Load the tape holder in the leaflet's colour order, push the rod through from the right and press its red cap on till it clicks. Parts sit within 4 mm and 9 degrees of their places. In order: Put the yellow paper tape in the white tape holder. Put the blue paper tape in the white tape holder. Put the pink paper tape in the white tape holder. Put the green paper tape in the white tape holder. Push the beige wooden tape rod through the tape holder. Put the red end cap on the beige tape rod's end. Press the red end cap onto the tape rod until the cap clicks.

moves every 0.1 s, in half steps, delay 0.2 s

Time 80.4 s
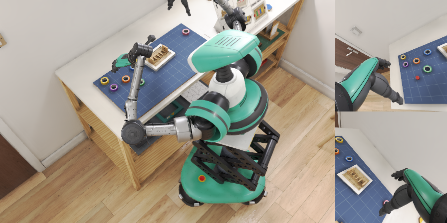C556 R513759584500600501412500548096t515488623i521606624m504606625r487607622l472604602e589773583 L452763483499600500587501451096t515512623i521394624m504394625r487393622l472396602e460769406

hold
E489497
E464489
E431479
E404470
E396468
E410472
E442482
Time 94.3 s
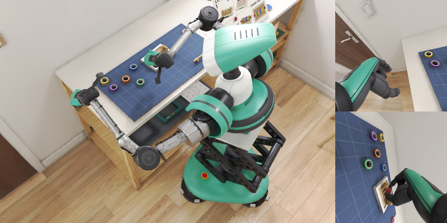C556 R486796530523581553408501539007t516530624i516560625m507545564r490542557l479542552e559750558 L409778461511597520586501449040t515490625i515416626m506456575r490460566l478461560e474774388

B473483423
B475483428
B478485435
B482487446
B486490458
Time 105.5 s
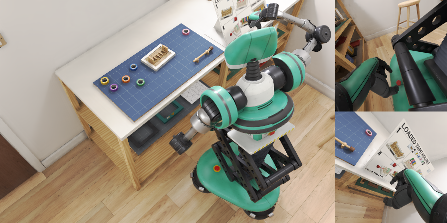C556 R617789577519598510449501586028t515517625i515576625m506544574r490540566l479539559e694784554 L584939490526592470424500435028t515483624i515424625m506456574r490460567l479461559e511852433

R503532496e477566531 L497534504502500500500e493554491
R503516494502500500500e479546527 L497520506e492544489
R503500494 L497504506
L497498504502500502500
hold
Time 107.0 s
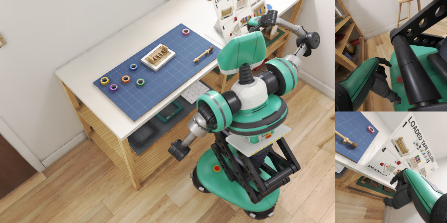C556 R617795576519598511449500586028t515517625i515576625m506544574r490540566l479539559e689797560 L583945491525593471424500435077t509518620i523396623m506456574r490460567l479461559e509863431

Li501482491
Li501483490
Li501487491
Li501492494
hold
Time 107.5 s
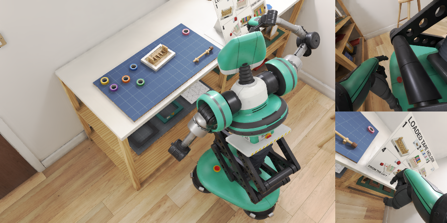C556 R617795576519598511449500586028t515517625i515576625m506544574r490540566l479539559e689797560 L583946491525593471424500435096t508527615i525369609m506456574r490460567l479461559e509863431

L502504500
L511520498497500504500i500499498
L519538497495500507500i500498498
L525550496494500509500i500500499
L523550496496500510500i500501501
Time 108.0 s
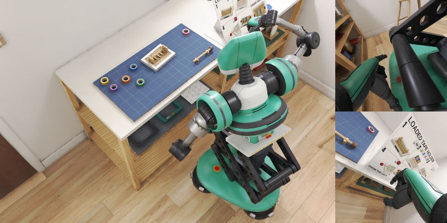C556 R617795576519598511449500586028t515517625i515576625m506544574r490540566l479539559e689797560 L585950491523592469424497435096t508527615i525364605m506456574r490460567l479461559e512865433

L517544495497502506500i500501501
L509536493i500501501
L505528497500500502500i500500501
L505522497
L502514498
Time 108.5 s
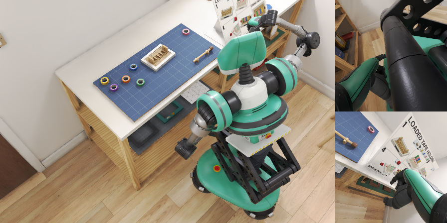C556 R617795576519598511449500586028t515517625i515576625m506544574r490540566l479539559e689797560 L589960490518592467424492436096t508527615i525365606m506456574r490460567l479461559e518869436

hold
hold
L500498500
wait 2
Lt501493504i499503503
Lt501486507i498502502
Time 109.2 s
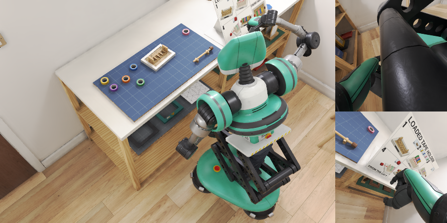C556 R617795576519598511449500586028t515517625i515576625m506544574r490540566l479539559e689797560 L589962490518593467424492436096t508527615i525365606m506456574r490460567l479461559e519870437

Lt501493504i498505504
Lt502487505i500505504
Lt502489504i501506504
Li500506504
Li500506504
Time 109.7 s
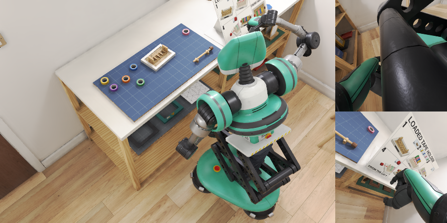C556 R617795576519598511449500586028t515517625i515576625m506544574r490540566l479539559e689797560 L589962490518593467424492436084t511513622i524372612m506456574r490460567l479461559e519870437

Li499506503
Lt500495501i499506503
Lt500495501i499506503
Lt500493502i499506503
Lt501490502i500506503
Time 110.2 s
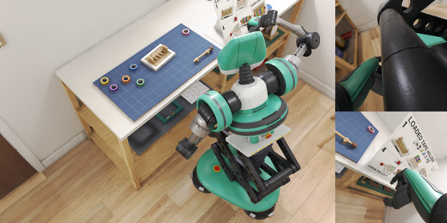C556 R617795576519598511449500586028t515517625i515576625m506544574r490540566l479539559e689797560 L589962490518593467424492436076t512509623i523380617m506456574r490460567l479461559e519870437

L498500498t503496501i492526509
L497494495501500494500t503491500i492530508
L493490491503500492500t502490500i493531506
L489494490t501491500
L495498495500500498500t500489500i499515501
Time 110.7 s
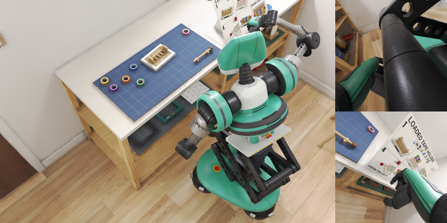C556 R617795576519598511449500586028t515517625i515576625m506544574r490540566l479539559e689797560 L589960490522592469424496436053t515499625i516405625m506456574r490460567l479461559e517869436

Lt500488499i500512500
Lt500488500i500505500
Lt500496500i500505500
Lt500498500
Lt500501500i500502500r500500499
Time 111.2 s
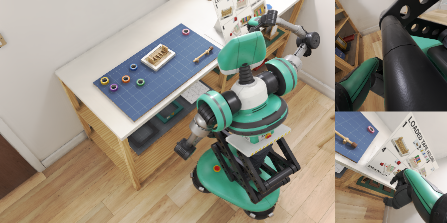C556 R617795576519598511449500586028t515517625i515576625m506544574r490540566l479539559e689797560 L588959489522592469424497436029t515483625i516422625m506456574r490460567l479461559e517868435

Lt500495499i500506499m500500499r500500498l500500499
Lt500499500i500501500m500500501r500500499l500500501
Lt500494499i500505499m500500499r500500499l500500499
Lt500497500i500503500m500500501r500500501l500500501
Lt500496500
Lt499497501i499502501
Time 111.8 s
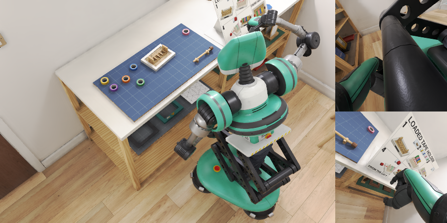C556 R617795576519598511449500586028t515517625i515576625m506544574r490540566l479539559e689797560 L588960489522592469424497436023t515480624i516428625m506456574r490460565l479461559e517868435

Lt499497500i499503500
Lt500496500i500504500
Lt500495500i500506500
hold
Lt500496500i500505500
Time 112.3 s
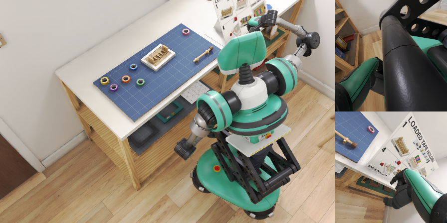C556 R617795576519598511449500586028t515517625i515576625m506544574r490540566l479539559e689797560 L588959489522592469424497436015t515475624i515432625m506457575r490460566l479461560e517868435

Lt500496500i500506500
Lt500496500i500506500
Lt500497499i500504499m500500499
Lt501492498i502508497m500500497r500500498l500500498
Lt501486496i502513495r500500497l501500497
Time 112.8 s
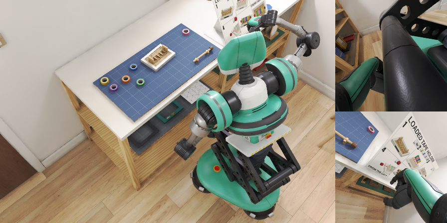C556 R617795576519598511449500586028t515517625i515576625m506544574r490540566l479539559e689797560 L589959489523592469424497436009t515471625i515438626m506456575r490460566l479461560e517868435

Lt501488496i502511496m500500497r500500497
Lt501493498i501505498m500500497r500500497l501499497
Lt501496499i501503499m500500497r500500497
Li500503499m500500497r500500497l500500498
Li500504499m500500497r500500497l500500498
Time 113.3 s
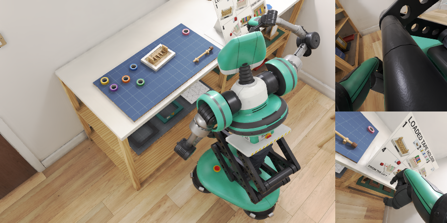C556 R617795576519598511449500586028t515517625i515576625m506544574r490540566l479539559e689797560 L588960489522592469424497436005t515468624i516440625m506456570r490460562l479460556e517868435

R500498498 L500498500t500495499m500500497r500499498
R501486496502500502500e503488496 L498488502e503490496
R503468496e504472490 L497472504m500500498l500499499e509472493
R503450494e502458490 L497456506502500502500t501495499r499499499e513454492
R503442494502500500500e495452495 L500444502e514444490
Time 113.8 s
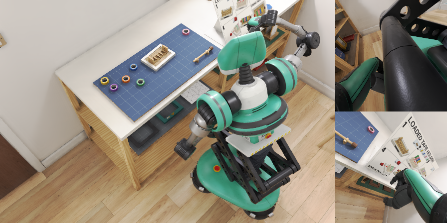C556 R617793576518598512449499586028t515517625i515576625m506544574r490540566l479539559e689794560 L588958489522592469424497436005t515468624i516440625m506456566r490459559l479460554e517866434

R500442498e495452493 L500444500e514444490
R500452500e500454490 L500452500e515446492
R500460500e504456487 L500460500e519450497
R500462500e506456487 L500460498500500500500e519450495
R500460502e504456487 L503456496e519450493
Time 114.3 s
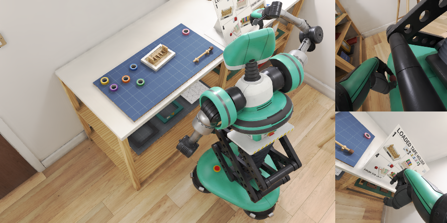C556 R618780575518598513449498586028t515517625i515576625m506544574r490540566l479539559e689782557 L588945490521593469424496436005t515468624i516440625m506456565r490459558l478459553e521852433

R498462502500500500500e504456487 L503460496e521450495
R497468504498500500500e507456485 L503466494498500500500e525452496
R497478504e511460484 L503476496e531458499
R497494504 L503490492498500498500e525478496
R500502502500500500500 L503498496
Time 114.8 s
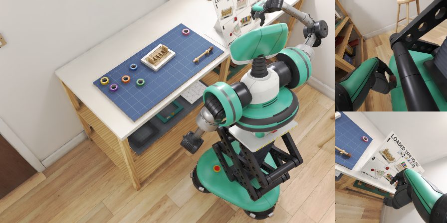C556 R617770576518598512449499586028t515517625i515576625m506544574r490540566l479539559e690771554 L588935489522593469424496436005t515468624i516440625m506456565r490459558l478459553e527840432

hold
hold
hold
E502498
E518484
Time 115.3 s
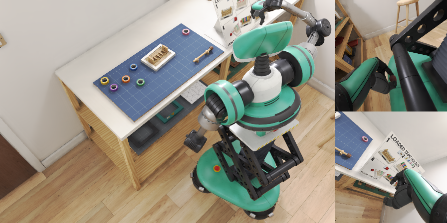C556 R617771577518598511449499586028t515517625i515576625m506544574r490540566l479539559e691771553 L589935489523592468424497436005t515468624i516440625m506456565r490459558l478459553e529840431

E548459
E582430
E607408
E614402
E600413
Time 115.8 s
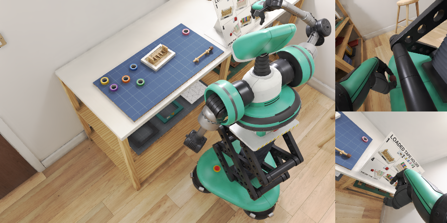C556 R617770576518598511449499586028t515517625i515576625m506544574r490540566l479539559e691771553 L589934489523592469424497436005t515468624i516440625m506456565r490459558l478459553e529839431

E569441
hold
hold
hold
hold
